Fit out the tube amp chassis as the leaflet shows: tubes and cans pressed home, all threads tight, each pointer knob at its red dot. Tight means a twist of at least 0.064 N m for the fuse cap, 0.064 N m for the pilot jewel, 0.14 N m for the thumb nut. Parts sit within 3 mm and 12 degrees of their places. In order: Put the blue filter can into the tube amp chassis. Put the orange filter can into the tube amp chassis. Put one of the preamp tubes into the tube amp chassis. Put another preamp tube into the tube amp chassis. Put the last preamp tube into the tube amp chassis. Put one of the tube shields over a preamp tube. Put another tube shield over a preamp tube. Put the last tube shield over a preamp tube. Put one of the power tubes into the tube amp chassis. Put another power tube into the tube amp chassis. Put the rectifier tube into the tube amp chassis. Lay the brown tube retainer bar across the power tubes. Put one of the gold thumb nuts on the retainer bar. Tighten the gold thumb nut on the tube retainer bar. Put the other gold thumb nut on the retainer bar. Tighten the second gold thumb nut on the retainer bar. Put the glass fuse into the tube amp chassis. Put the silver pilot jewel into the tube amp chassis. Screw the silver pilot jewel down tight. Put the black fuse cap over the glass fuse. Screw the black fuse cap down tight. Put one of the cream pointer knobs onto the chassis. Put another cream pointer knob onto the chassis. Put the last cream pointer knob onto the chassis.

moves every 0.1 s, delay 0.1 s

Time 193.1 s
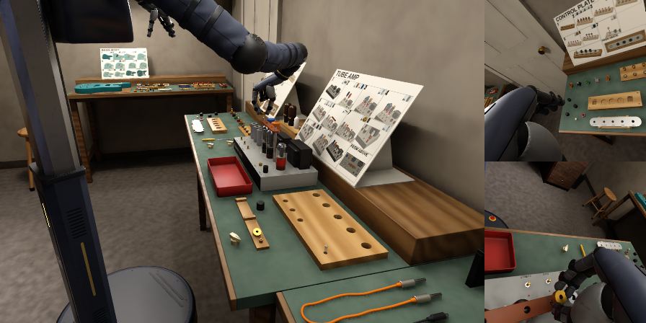C523 R518563521500600500410500544012t515532624i524560625m506558626r490543556l478542551e502511447 L410499611500600500428500430096t515512623i521394624m504394625r487393622l472396602e316478593

R502506501t502509498i499496499
R502507500
R502507499
R501506500
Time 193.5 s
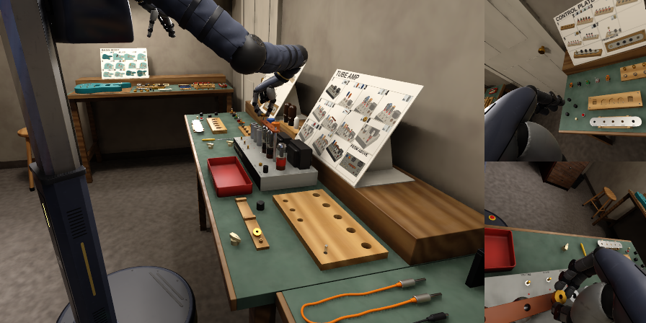C523 R518565522500600500410500545012t516532624i524560625m506558626r490543556l478542551e502511448 L410499611500600500428500430096t515512623i521394624m504394625r487393622l472396602e316478593

R500507500
hold
Rt499509497
hold
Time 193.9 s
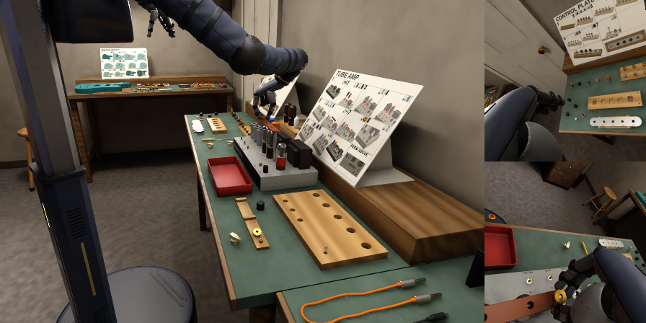C523 R518567522500600500411500545012t516532624i524561625m506558625r490543556l478542551e501512448 L410499611500600500428500430096t515512623i521394624m504394625r487393622l472396602e316478593

hold
R500502500500518500500
R500502500500536500500
R500501499500544500500
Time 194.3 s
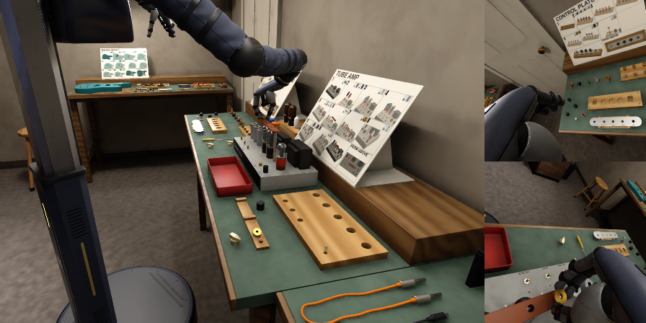C523 R518568522500600500420500559012t515532624i524560625m506557625r490543556l478542551e501513446 L410499611500600500428500430096t515512623i521394624m504394625r487393622l472396602e316478593

R500501499500546500500
R500501499500546500500
R499501500500545500500
R499501500501545500500
